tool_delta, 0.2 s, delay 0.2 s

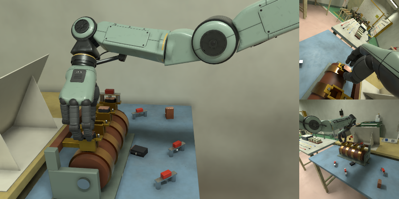R -165 339 615, -2 100 -2, -9 -2 -100, 33, tips 19 30 148, 31 82 150, 8 82 150, -13 49 78. Base. Camera 1332, 0 38 92, 100 1 0

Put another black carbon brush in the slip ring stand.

R501500491500499500501t500500500i500501500m500500500r500500502
